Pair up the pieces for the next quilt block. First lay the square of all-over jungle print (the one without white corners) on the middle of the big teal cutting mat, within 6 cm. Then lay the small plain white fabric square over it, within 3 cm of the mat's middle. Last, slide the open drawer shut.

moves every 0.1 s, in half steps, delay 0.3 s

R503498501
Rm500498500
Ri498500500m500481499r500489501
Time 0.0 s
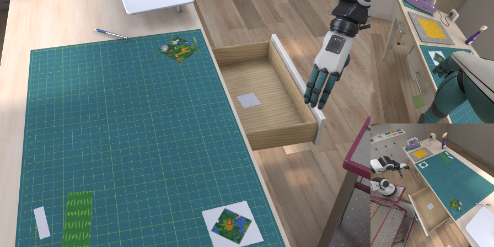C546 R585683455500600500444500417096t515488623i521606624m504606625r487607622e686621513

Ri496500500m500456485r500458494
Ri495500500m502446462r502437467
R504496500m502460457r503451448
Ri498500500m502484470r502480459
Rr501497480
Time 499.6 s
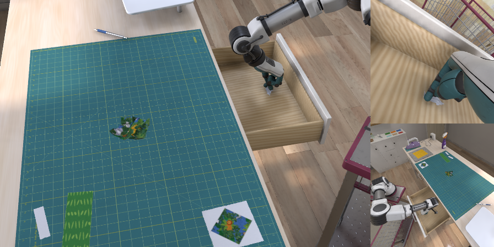C546 R571761550499600501600500500000t507554621i519536619m506548569r490540559e628666546

Rt506497501i500505502
Rt505496502i500507503m501500497
Rt504493503i499510504m501499500r500500501
Rt504494502m500499503r500499503
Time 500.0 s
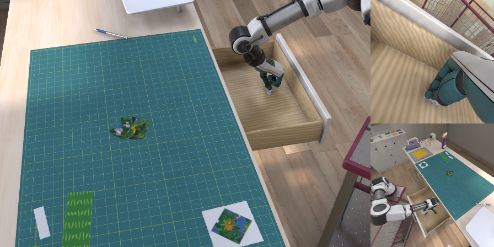C546 R571761550500600501600500500000t509550620i519541622m506544569r490541561e628666546

Ri500508503m500499504r500499504
Rt504495502i501507503m500500504r500499504
Rt503496501m500500502
hold
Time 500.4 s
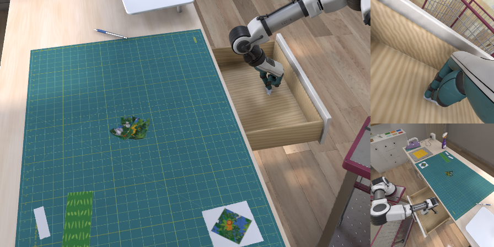C546 R571761550499600501600500500000t509549620i519543623m507544567r490542559e628666546

Rt503497501i501504502m500500499r500500499
Rt504509499i502492497
Rt506524491i504478487m500500498r500501498
Rt508536481i504469477m500500497r500500497
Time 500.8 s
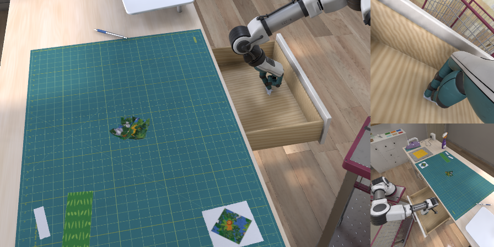C546 R571761550499600501600501500000t509548620i520545624m506544571r490541563e628666546

Rt508532481i504475481m500500497r500500497
Rt510529483i507478483m500500497r500500497
R502494499t510520486i505486490m500500497r500501497
R502492499500498500500t509514490i504492495m500500498
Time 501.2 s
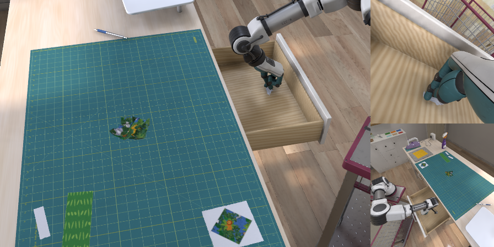C546 R571761550499600501600501500000t508555619i519536619m506545569r490541561e628666546

R504490500500496500500t508505495i502500500m500499499r500499500
R504488500500496500500t504482503i500520508m500498502r500499505
R504488499500488500500t500465505i498535509m500496506
R501490497500476500500t500463506i499539508r500499506
